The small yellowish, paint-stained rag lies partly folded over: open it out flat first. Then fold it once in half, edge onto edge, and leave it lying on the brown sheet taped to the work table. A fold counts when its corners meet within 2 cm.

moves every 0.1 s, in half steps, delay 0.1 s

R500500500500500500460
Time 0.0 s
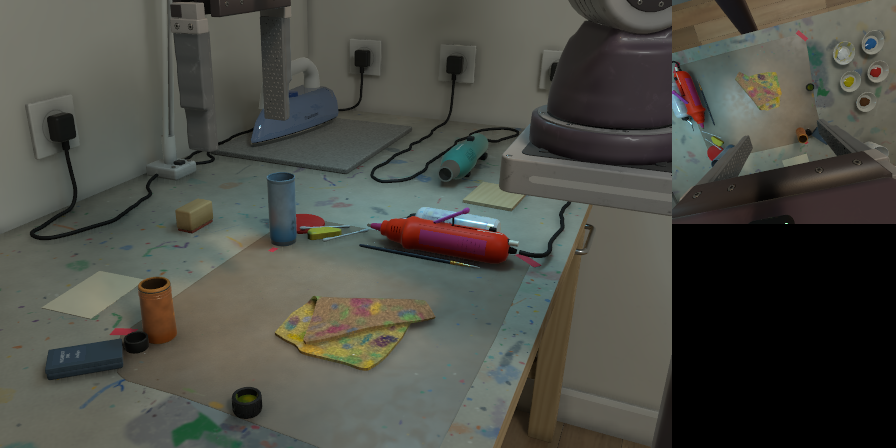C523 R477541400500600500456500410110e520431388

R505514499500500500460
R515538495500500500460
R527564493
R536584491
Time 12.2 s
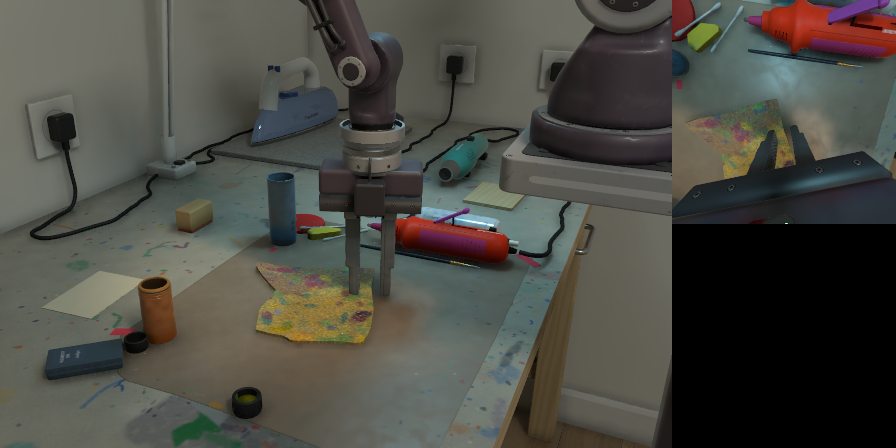C523 R508596424500600500600500490024e487470420

hold
hold
hold
hold
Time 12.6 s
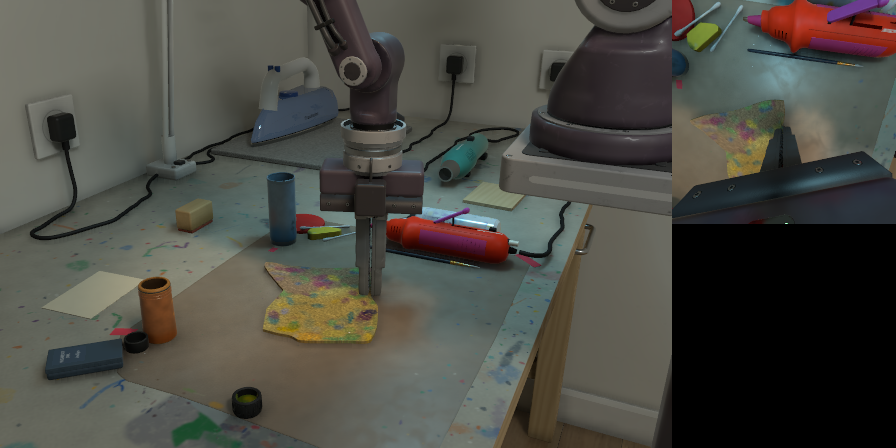C523 R508595424500600500600500490002e487470419

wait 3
R495486501
R490468501500498500500
R477452503
R465448505500498500500
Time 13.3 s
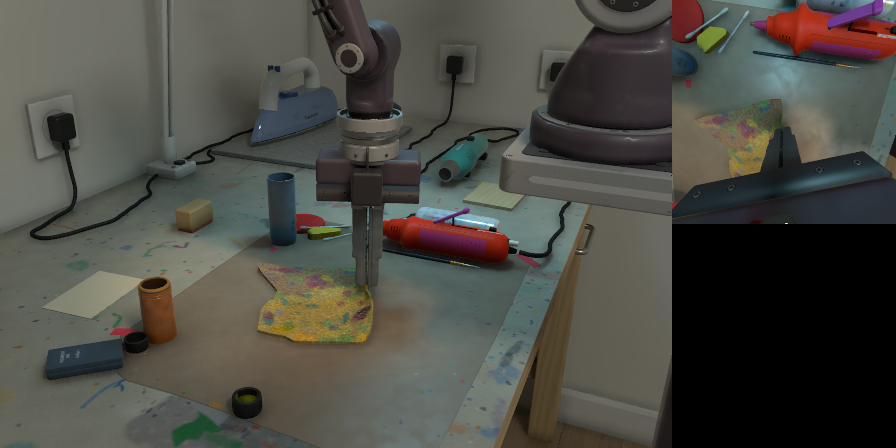C523 R506590424500600500600500491002e490463417

R449454507
R438466507500498500500
R432486509
R430502508500498500500
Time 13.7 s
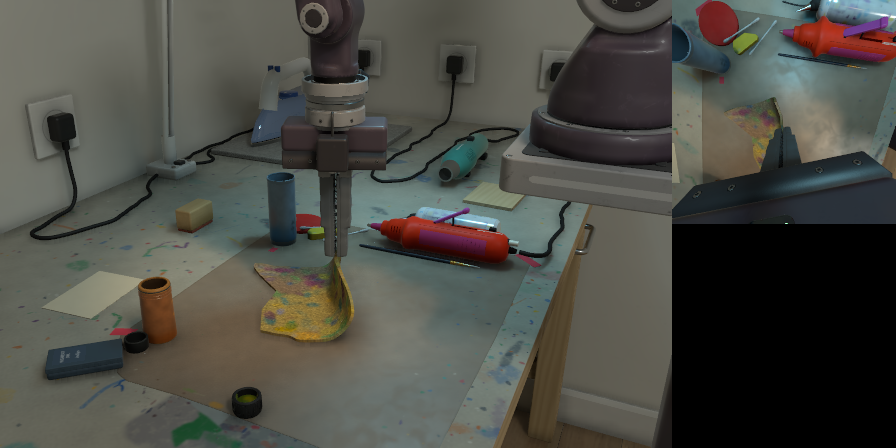C523 R495583425500600500600500492002e494455413

R438520507499498502500
R448530506501498503500
R462532505501498503500
R473526503
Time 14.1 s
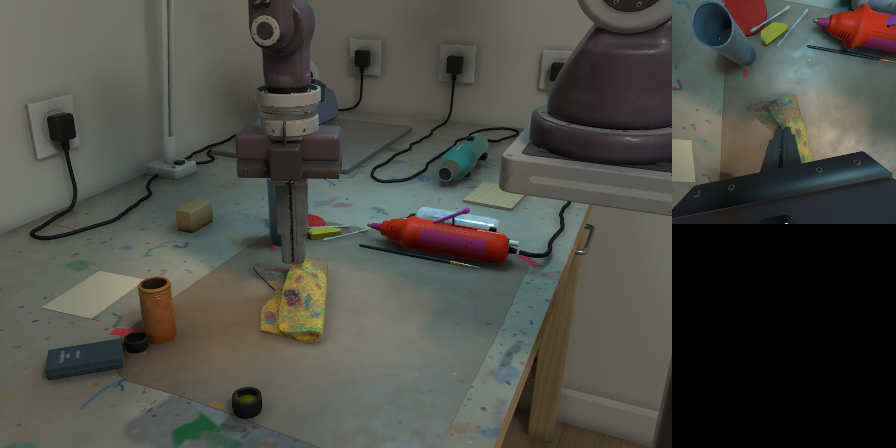C523 R484588427500600500600500493002e490461413

R485518502
R493510500
hold
hold
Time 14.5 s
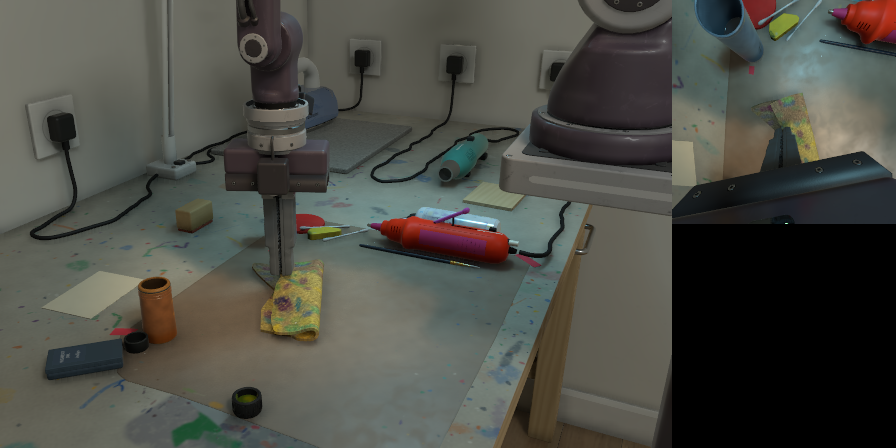C523 R482590427500600500600500494002e489463413

hold
R490500501500496500500
R483498501501494498500
R481498500501494498500
R484498500500494500500
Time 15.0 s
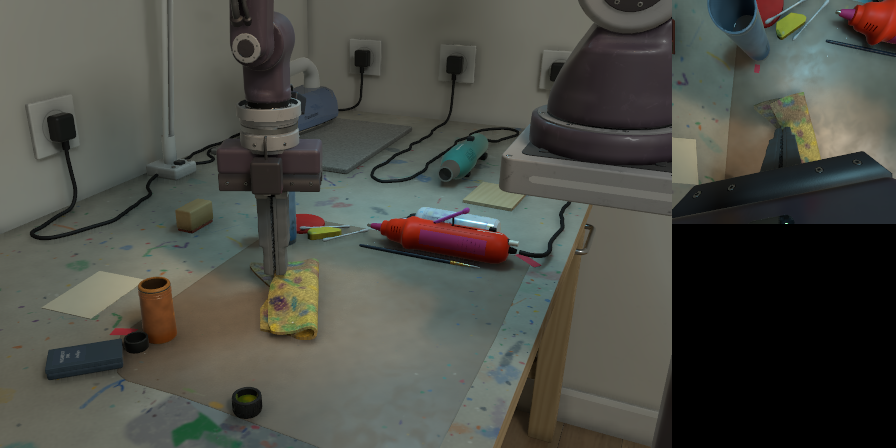C523 R480590427501600500600499497002e488463412

R488500500
hold
R498500499
hold
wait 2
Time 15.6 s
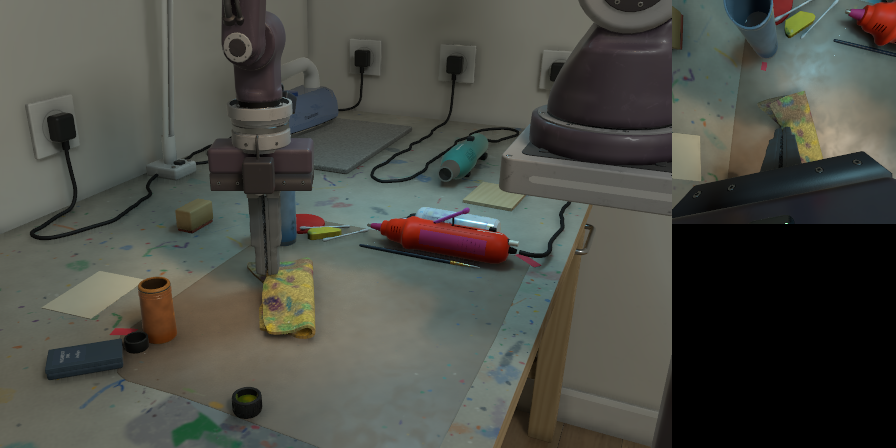C523 R478590427500600500600500498002e488463412

R495500501500498500500
R489502503500496500500
R488506505500496500500
R489512503500496500500
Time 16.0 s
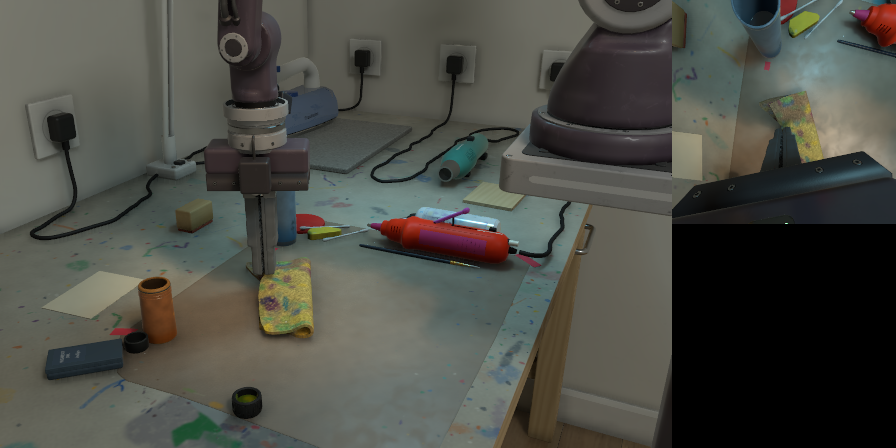C523 R477591427500600500600500500002e488464413

R494516503
R497518501499498502500
R500516500
R500512500
